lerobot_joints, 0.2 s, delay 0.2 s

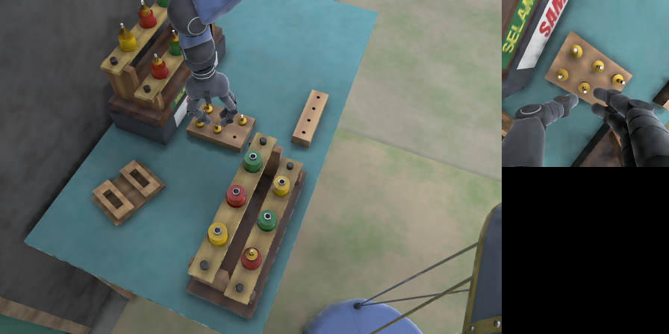R joints 93 36 -125 88 -61 5 -71, 787 -317 101, -7 -4 -100, -84 -54 9, 24, tips 0 -24 177, 15 23 178, -15 22 178. Torso joints 888. Base. Camera 425 231 944, 20 -46 -86, -90 -43 2
{"j1.pos": 92.9, "j2.pos": 36.2, "j3.pos": -125.1, "j4.pos": 88.0, "j5.pos": -61.2, "j6.pos": 4.8, "j7.pos": -70.8, "grip.pos": 16, "thumb_x.pos": 0.0, "thumb_y.pos": -24.1, "thumb_z.pos": 176.9, "index_x.pos": 15.2, "index_y.pos": 22.7, "index_z.pos": 177.9, "middle_x.pos": -15.2, "middle_y.pos": 22.0, "middle_z.pos": 177.8, "t1.pos": 888.4, "forward.pos": 0.0, "left.pos": 0.0, "turn_left.pos": 0.0}

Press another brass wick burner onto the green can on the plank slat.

{"j1.pos": 92.6, "j2.pos": 36.2, "j3.pos": -125.1, "j4.pos": 88.1, "j5.pos": -60.8, "j6.pos": 4.3, "j7.pos": -70.8, "grip.pos": 16, "thumb_x.pos": 0.0, "thumb_y.pos": -24.0, "thumb_z.pos": 176.9, "index_x.pos": 15.2, "index_y.pos": 23.1, "index_z.pos": 177.7, "middle_x.pos": -15.2, "middle_y.pos": 21.6, "middle_z.pos": 177.5, "t1.pos": 888.6, "forward.pos": 0.0, "left.pos": 0.0, "turn_left.pos": 0.0}
